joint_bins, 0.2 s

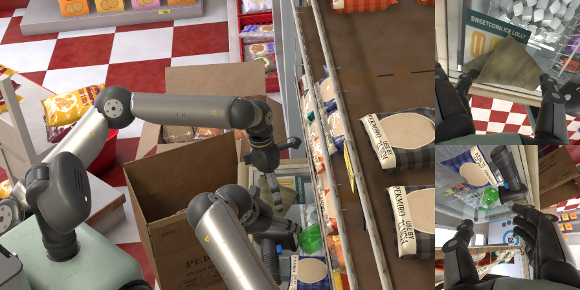R joints -12 115 68 141 -73 27 61, 413 -217 1007, 57 23 -79, -38 92 0, 72, tips 0 -72 145, 23 17 147, 0 18 147, -23 17 147. L joints 129 -8 -131 65 -55 51 -138, 625 -45 863, 6 -8 -99, -58 -81 3, 113, tips 0 69 148, 23 -105 127, 0 -62 149, -23 -103 129. Torso joints 478. Camera -379 -1018 2109, 52 60 -61, 69 -71 -11

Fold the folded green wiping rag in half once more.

128 128 128 128 128 128 128 146 128 128 128 128 128 128 128 128 128 128 128 128 128 128 128 128 128 128 128 199 128 125 128 128 128 128 128 132 129 128 128 128 128
